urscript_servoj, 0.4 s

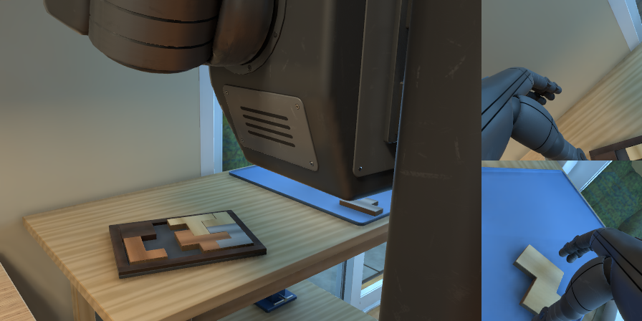R joints 73 69 -109 59 144 -31 -64, 523 -521 848, 0 0 -100, 93 37 0, 76, tips 13 -5 105, 20 83 105, 5 84 105, -8 34 55, -18 32 50. L joints 113 17 -99 103 74 -81 88, 513 -25 1144, 0 0 -100, -100 0 0, 81, tips 13 10 103, 18 -89 104, 3 -90 105, -11 -90 102, -24 -88 86. Torso joints 769. Base. Camera -269 368 1204, 79 -55 -27, -57 -82 1
servoj([1.2737, 1.1961, -1.9051, 1.0321, 2.5097, -0.5470, -1.1139]) # right
rq_move(16) # right
set_thumb([0.013, -0.005, 0.105]) # right
set_index([0.020, 0.083, 0.105]) # right
set_middle([0.005, 0.084, 0.105]) # right
set_ring([-0.008, 0.034, 0.055]) # right
set_little([-0.018, 0.032, 0.050]) # right
servoj([1.9731, 0.3020, -1.7242, 1.7946, 1.2899, -1.4086, 1.5350]) # left
rq_move(0) # left
set_thumb([0.013, 0.010, 0.103]) # left
set_index([0.018, -0.089, 0.104]) # left
set_middle([0.003, -0.090, 0.105]) # left
set_ring([-0.011, -0.090, 0.102]) # left
set_little([-0.024, -0.088, 0.086]) # left
set_torso([0.769])
set_base([0.000, 0.000, 0.0000])

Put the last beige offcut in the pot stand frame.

servoj([1.1302, 1.1631, -1.7563, 0.9730, 2.4912, -0.5506, -1.1455]) # right
rq_move(17) # right
set_middle([0.005, 0.083, 0.105]) # right
set_little([-0.018, 0.032, 0.049]) # right
servoj([1.9704, 0.3023, -1.7268, 1.7972, 1.2860, -1.4067, 1.5386]) # left
set_torso([0.771])
set_base([0.000, 0.000, -0.0005])
